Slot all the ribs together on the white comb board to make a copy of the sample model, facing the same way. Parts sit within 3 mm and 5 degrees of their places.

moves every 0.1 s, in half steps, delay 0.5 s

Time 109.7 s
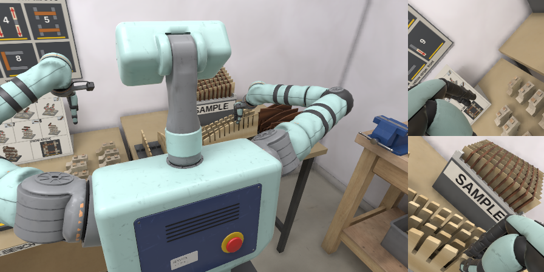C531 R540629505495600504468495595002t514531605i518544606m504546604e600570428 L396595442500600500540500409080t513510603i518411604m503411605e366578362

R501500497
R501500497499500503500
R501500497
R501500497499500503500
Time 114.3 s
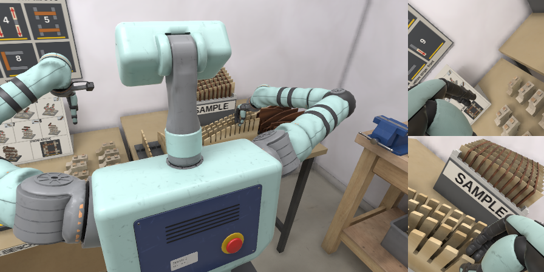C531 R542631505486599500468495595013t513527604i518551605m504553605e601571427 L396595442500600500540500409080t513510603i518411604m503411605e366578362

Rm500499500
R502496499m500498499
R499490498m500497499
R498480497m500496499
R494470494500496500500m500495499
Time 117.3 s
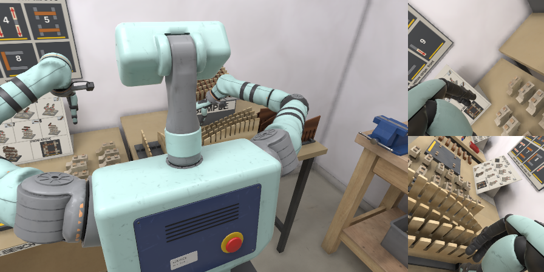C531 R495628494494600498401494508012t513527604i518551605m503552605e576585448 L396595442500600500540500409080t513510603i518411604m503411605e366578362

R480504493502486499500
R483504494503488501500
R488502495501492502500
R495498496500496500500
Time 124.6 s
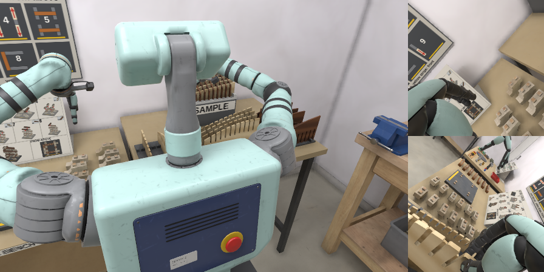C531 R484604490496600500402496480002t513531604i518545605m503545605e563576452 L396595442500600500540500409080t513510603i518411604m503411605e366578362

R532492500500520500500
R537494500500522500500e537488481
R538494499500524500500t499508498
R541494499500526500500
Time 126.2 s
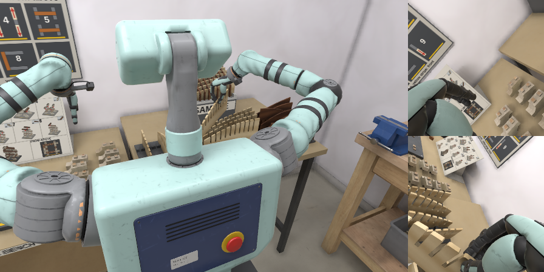C531 R517600493497600504413495550002t512531605i518545605m503545605e593567434 L396595442500600500540500409080t513510603i518411604m503411605e366578362

R548506500501532497500t500509497
R546516499501530497500
R541532499500526500500
R534548499500520500500
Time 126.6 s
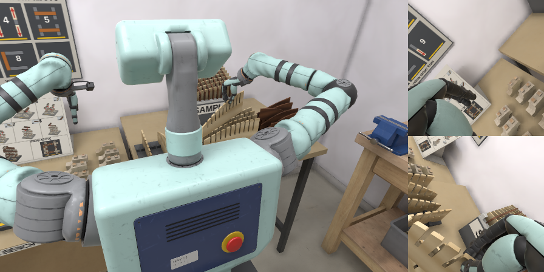C531 R528600493497600505427495568002t512531605i518545605m503545605e599564426 L396595442500600500540500409080t513510603i518411604m503411605e366578362

R525554499500514500500
R515554498500510500500
R511548498502508499500
R509542499502506499500
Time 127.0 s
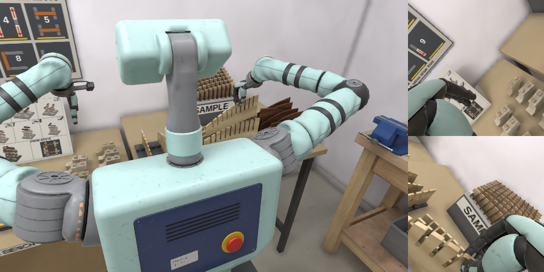C531 R539604494499600505445495584002t512531605i518545605m503545605e603561420 L396595442500600500540500409080t513510603i518411604m503411605e366578362

R508536498500504500500
R508530498500504500500
R505522497500504500500
R503516498
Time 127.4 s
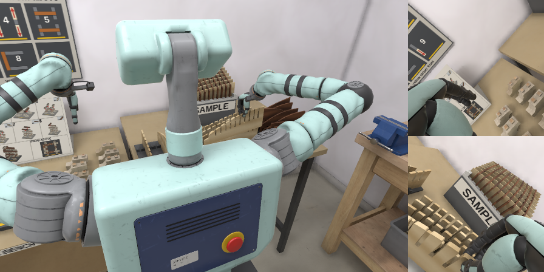C531 R544616494500600505454495589002t512531604i518545605m503545605e605562418 L396595442500600500540500409080t513510603i518411604m503411605e366578362

R501510497500502500500
R501504497
hold
hold
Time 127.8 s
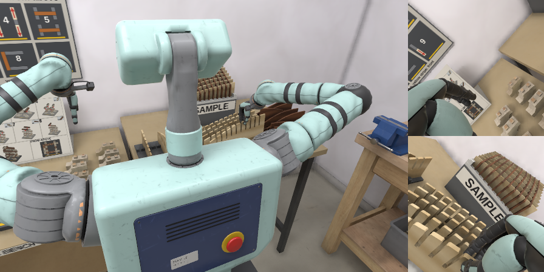C531 R546625495500600505458495591002t512531604i518545605m503545605e605564418 L396595442500600500540500409080t513510603i518411604m503411605e366578362

hold
hold
hold
hold
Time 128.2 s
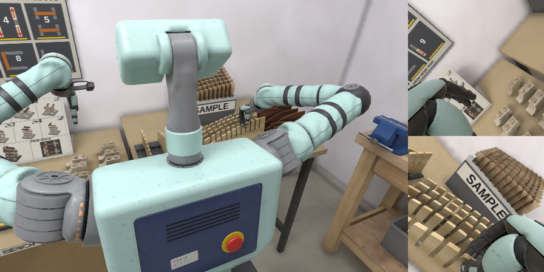C531 R546627495500600505459495591001t512531604i518545605m503545605e605564419 L396595442500600500540500409080t513510603i518411604m503411605e366578362

hold
R498496497
hold
Rt501509497
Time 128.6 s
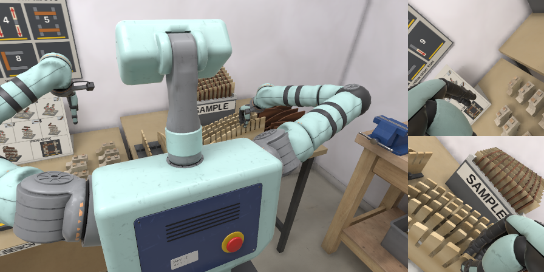C531 R546627495500600505459495591001t512531604i518545605m503545605e605564419 L396595442500600500540500409080t513510603i518411604m503411605e366578362

hold
hold
hold
R500496496500502500500
R498496497500504500500
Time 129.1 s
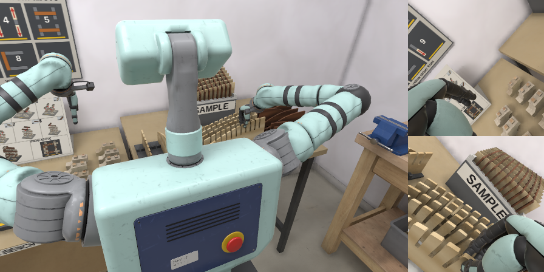C531 R546627494500600505459495591001t512531604i518545605m503545605e605565419 L396595442500600500540500409080t513510603i518411604m503411605e366578362

R498496497500504500500
R496496498
R496496498500504500500
hold
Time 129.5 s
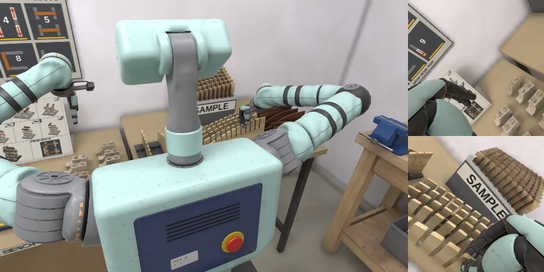C531 R546627494500600505459495591001t512531604i518545605m503545605e605565419 L396595442500600500540500409080t513510603i518411604m503411605e366578362

R498496497
hold
hold
hold
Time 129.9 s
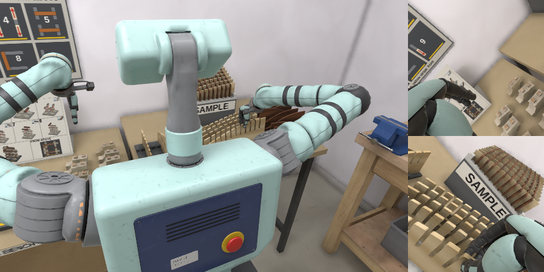C531 R546627494500600505461495592001t512531604i518545605m503545605e605565419 L396595442500600500540500409080t513510603i518411604m503411605e366578362

hold
hold
R501498497
hold
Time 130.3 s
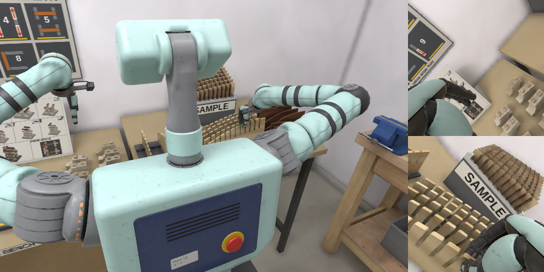C531 R546627494500600505462495593001t512531604i518545605m503545605e605565419 L396595442500600500540500409080t513510603i518411604m503411605e366578362

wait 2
R500498496
R501500497
R501502497
R501502497
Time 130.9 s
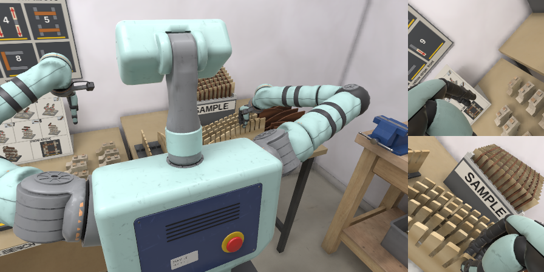C531 R546628494500600505462495593001t512531604i518545605m503545605e605565419 L396595442500600500540500409080t513510603i518411604m503411605e366578362

R500502496
R498502497
R499502498
R501502497
R500502496
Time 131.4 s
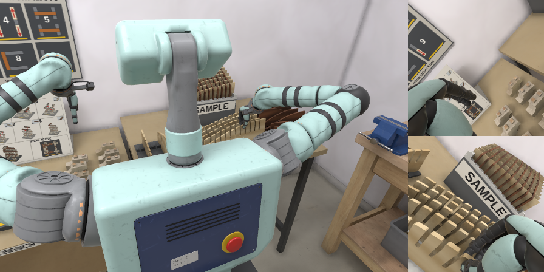C531 R546628494500600505462495593001t512531604i518545605m503545605e605565419 L396595442500600500540500409080t513510603i518411604m503411605e366578362

R498502497
R499502498
R499502498
R499502498
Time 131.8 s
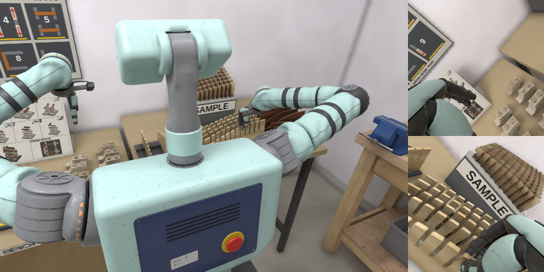C531 R546630494500600505462496593001t512531604i518545605m503545605e605565420 L396595442500600500540500409080t513510603i518411604m503411605e366578362

R501502497
R501500497
hold
hold
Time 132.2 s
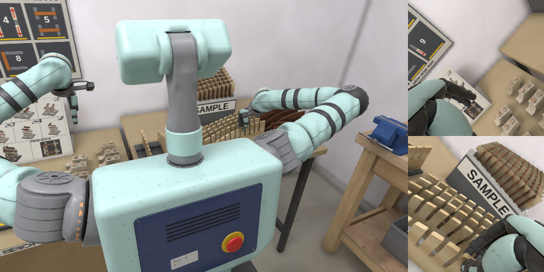C531 R546631494500600505462496593001t512531604i518545605m503545605e605566420 L396595442500600500540500409080t513510603i518411604m503411605e366578362

hold
hold
R498496497
hold
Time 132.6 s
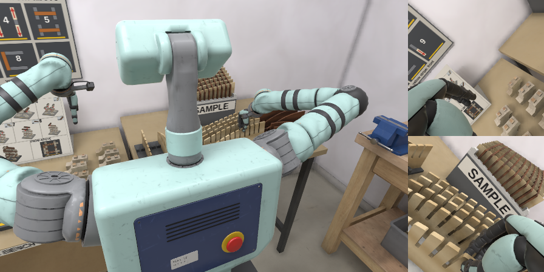C531 R546632494500600505462495593001t512531604i518545605m503545605e605566420 L396595442500600500540500409080t513510603i518411604m503411605e366578362

R496498498500498500500
R498498497
R501500497
R501500497499500503500
R502500499
R502498499499500503500
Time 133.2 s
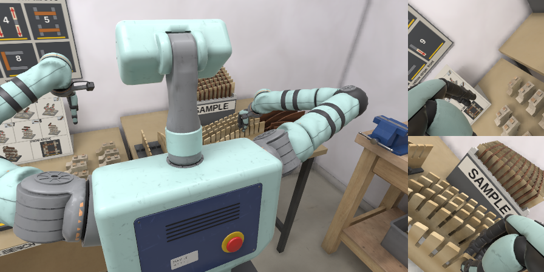C531 R546632494500600505462495593001t512531604i518545605m503545605e605566420 L396595442500600500540500409080t513510603i518411604m503411605e366578362

R502498499499500503500
R502500499
R502500499499500503500
hold
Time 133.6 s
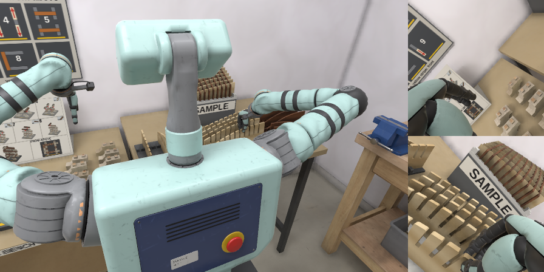C531 R546633494499600504462496592001t512531604i518545605m503545605e605567421 L396595442500600500540500409080t513510603i518411604m503411605e366578362

R501500497499500503500
R501500497
R501500497
R502500499499500503500t502509497
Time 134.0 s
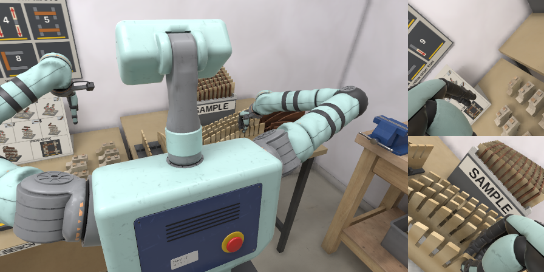C531 R546634494498600504462496592001t512531604i518545605m503545605e605567420 L396595442500600500540500409080t513510603i518411604m503411605e366578362

R502500499
R502500496499502503500
R502500496
R502500499499500503500
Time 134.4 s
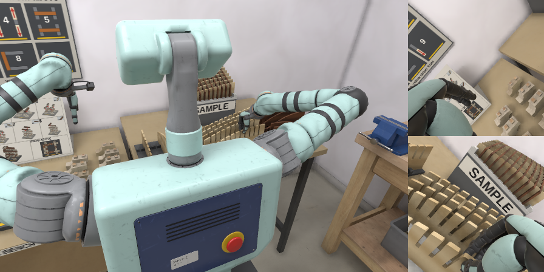C531 R546635495496600503462496592001t512531604i518545605m503545605e605567420 L396595442500600500540500409080t513510603i518411604m503411605e366578362

hold
R501498497
R501498497499500503500
R501498497
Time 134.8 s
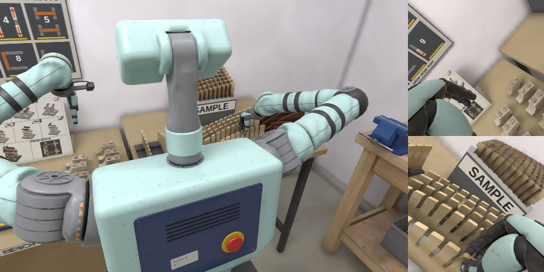C531 R547635495494600502462496593001t513531604i518545605m503545605e605567420 L396595442500600500540500409080t513510603i518411604m503411605e366578362

R501496497500500500500
hold
hold
R499498498t501507498i499496499m501497499
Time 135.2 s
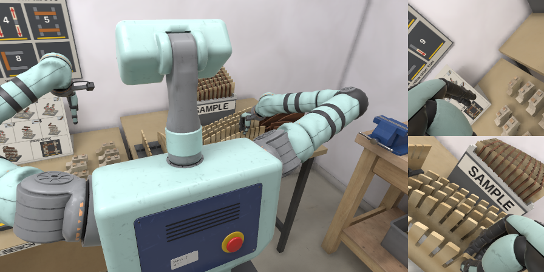C531 R547636495492600502462496593001t513531604i518545605m503545605e605567420 L396595442500600500540500409080t513510603i518411604m503411605e366578362

Rt500502500i500499500m500499500
Rt500499500i500501500m500501500
Rt500499500
Rt500498500i500502500m500502500
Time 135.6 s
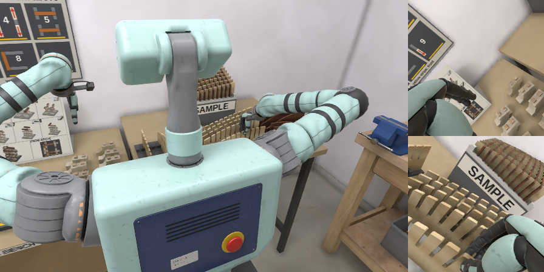C531 R548636495492600501462496593001t513531604i518545605m503545605e605567420 L396595442500600500540500409080t513510603i518411604m503411605e366578362

Rt500498500i500503500m500503500
Rt500496500i500504500m500505500
Rt500498500i500504500m500505500
hold
hold
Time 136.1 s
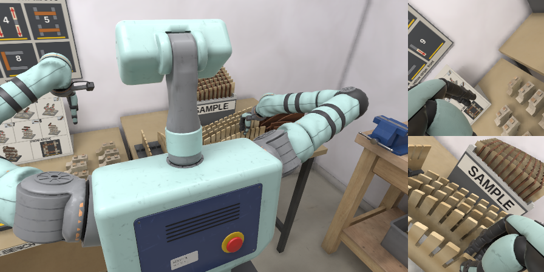C531 R547636495492600501462496593004t513529605i518547605m503546605e605567420 L396595442500600500540500409080t513510603i518411604m503411605e366578362

hold
hold
R498494497
hold
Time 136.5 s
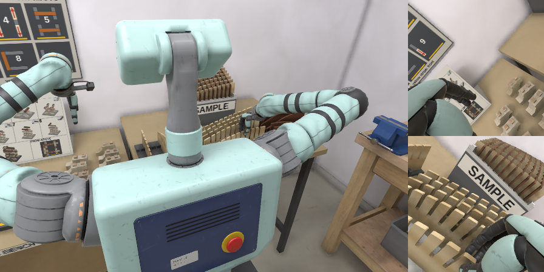C531 R547637495492600501462496593012t513526605i518551605m503551605e605567420 L396595442500600500540500409080t513510603i518411604m503411605e366578362

hold
R501494497
hold
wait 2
R497490499
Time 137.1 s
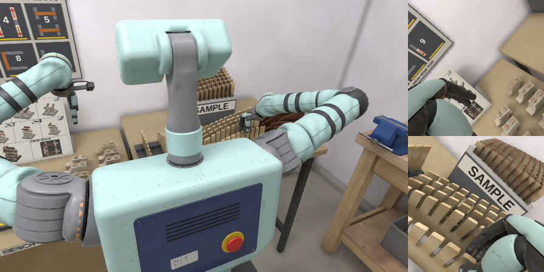C531 R547636495492600501463496593013t513526605i518552605m503552606e605567420 L396595442500600500540500409080t513510603i518411604m503411605e366578362

R496482498
R495474496500498500500
R493466495500496500500
R482464492502490499500
R468470488502484499500
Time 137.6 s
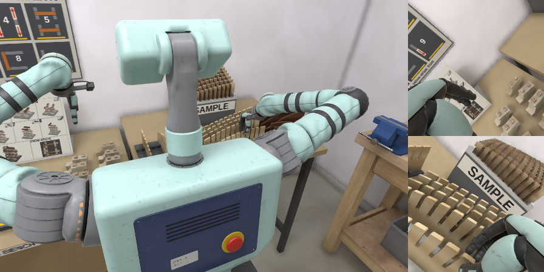C531 R548636495492600501462496593013t513526605i518552605m503552606e605567420 L396595442500600500540500409080t513510603i518411604m503411605e366578362

R452480488500480500500
R439490486500476500500
R431496484502470499500e479514533
R427498484502468499500
